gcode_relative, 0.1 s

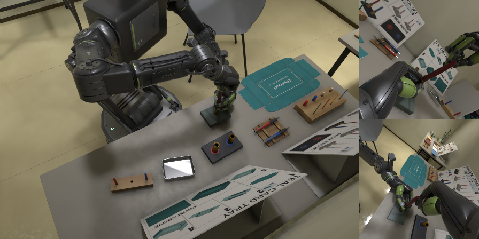R 486 -56 914, -1 0 -100, 49 87 0, 0, tips 8 50 121, 18 48 122, 6 44 74, -10 40 66, -21 39 60. L 484 -56 819, 0 -100 0, -100 0 0, 0, tips 15 -44 122, 23 -53 124, 2 -50 123, -10 -43 56, -22 -41 51. Base. Camera 706 -637 1640, -30 45 -84, 81 59 3

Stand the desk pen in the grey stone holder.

T1 G91 G1 X0.0 Y0.0 Z0.0 A0.0 B0.0 C0.0 S0.1
T1 M100 (thumb) -0.5 -4.8 1.1
T1 M100 (index) -1.0 4.3 1.1
T2 M100 (thumb) -1.6 4.7 3.3
T2 M100 (index) 0.0 -1.5 0.5
T2 M100 (middle) 0.0 -3.0 1.9
